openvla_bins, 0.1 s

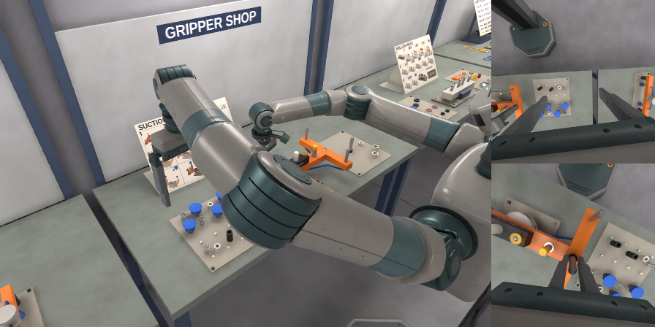R 57 54 1211, 2 80 59, -58 49 -65, 24. L -132 56 791, 2 80 59, -73 42 -55, 128. Base. Camera 887, -2 -81 -59

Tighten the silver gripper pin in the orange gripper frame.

128 129 129 128 111 115 0 128 128 128 128 128 128 255 128 128 128
